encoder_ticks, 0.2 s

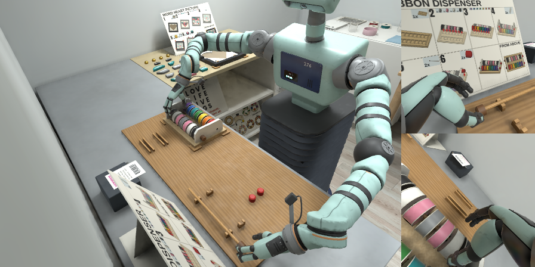R joints 52 80 -39 118 80 -80 77, 527 -300 92, 0 0 -100, 100 0 0, 66, tips 13 0 105, 20 78 106, 6 78 105. L joints 67 48 -29 39 118 -67 15, 712 322 69, 0 -64 -77, -100 0 0, 40, tips 12 -13 104, 20 -66 105, 5 -66 105. Torso joints 192. Base. Camera 985 545 704, -44 -65 -62, -80 60 -6
2638,2957,1607,3391,2955,1133,2924,66,13,0,105,20,78,106,6,78,105,2806,2598,1713,2494,3394,1291,2217,40,12,-13,104,20,-66,105,5,-66,105,192,0,0,2048

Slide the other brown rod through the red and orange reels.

2637,2957,1607,3391,2955,1133,2924,66,13,0,105,20,78,106,6,78,105,2808,2597,1714,2489,3395,1289,2214,40,12,-13,104,20,-66,105,5,-66,105,192,0,0,2048
